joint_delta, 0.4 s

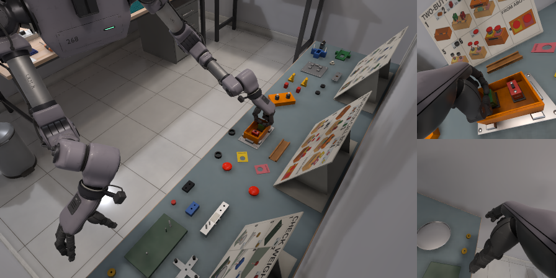R joints 28 1 97 140 111 -110, 562 -288 1038, 11 -1 -99, 5 -100 2, 96, tips 15 -12 123, 26 105 124, 5 106 125, -16 106 122, -40 102 103. L joints -13 33 89 16 -40 37, 413 509 840, 7 -8 -99, -90 -44 -2, 0, tips 15 -35 107, 21 -52 109, 5 -45 63, -12 -43 56, -28 -40 51. Torso joints 576. Base. Camera 988 -228 1720, -55 41 -73, 62 79 -2

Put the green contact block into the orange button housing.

R501501500501501499500 L511486476497510486500t503484493i499515489m500500501r500500500l500500500 B500500500
